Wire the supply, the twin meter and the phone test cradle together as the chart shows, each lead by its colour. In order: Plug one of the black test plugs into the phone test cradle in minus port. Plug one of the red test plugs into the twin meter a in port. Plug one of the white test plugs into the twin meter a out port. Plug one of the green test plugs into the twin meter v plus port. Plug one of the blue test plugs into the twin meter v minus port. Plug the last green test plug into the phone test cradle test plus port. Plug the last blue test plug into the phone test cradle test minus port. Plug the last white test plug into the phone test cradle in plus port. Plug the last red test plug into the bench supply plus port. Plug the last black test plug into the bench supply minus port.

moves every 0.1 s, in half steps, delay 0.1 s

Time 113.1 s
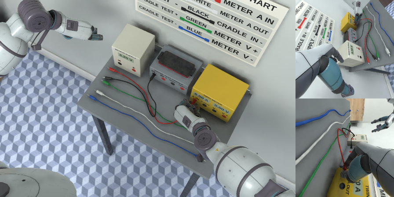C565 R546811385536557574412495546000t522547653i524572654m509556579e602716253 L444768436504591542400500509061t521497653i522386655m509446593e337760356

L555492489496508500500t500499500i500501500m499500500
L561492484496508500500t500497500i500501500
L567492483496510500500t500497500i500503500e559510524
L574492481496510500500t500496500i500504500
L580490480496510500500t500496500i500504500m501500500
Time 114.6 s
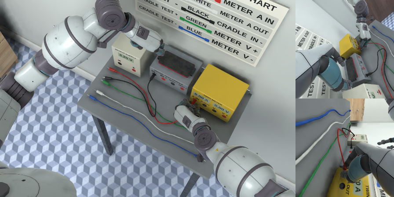C565 R547811385536557574412495547000t522547653i524572654m509556579e602716253 L508764418511595529407500536033t522479653i522406655m509446593e392762374

L585504469498506500500t500496500
L583504470498506500500t500495499i501507499m500500499
L581504470500506500500t500501500i500501500m499500500
L579510470500506500500t500499500i500499500
L576512472498506500500t500500501m500500501
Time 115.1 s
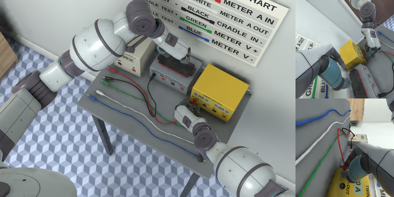C565 R547811385536557574412495547000t522547653i524572654m509556579e602717253 L531765409511596526409500541026t521475653i522412655m508446592e411761373

L572512477498504500500t500499500
R507498507 L568514479498504500500
L562516480500504500500
L558516478500504500500
L554514481500504498500
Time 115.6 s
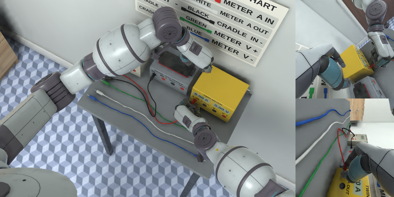C565 R547811385536557574412495547000t522547653i524572654m509556579e602716253 L549769403511596524411499545026t522474653i522410655m509446593e426759371

L549512483498504498500
L543514484498504500500
L539518486500504500500
L537524488
L535530489
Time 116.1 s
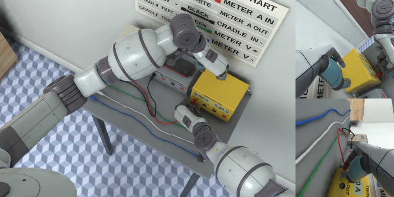C565 R547811385536557574412495547000t522547653i524572654m509556579e602716253 L561773399512597523412500548026t522474653i522410655m509446593e435758368

L531536489
L523536492
L514520495
hold
hold
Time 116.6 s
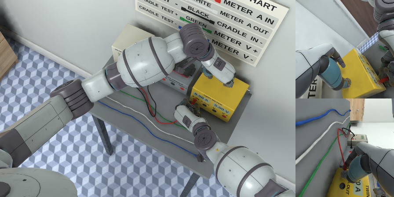C565 R547811385536557574412495546000t522547653i524572654m509556579e602716253 L567779396512597523412500548026t522474653i522410655m509446593e439759365

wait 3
L500502502
hold
L502502502
hold
hold
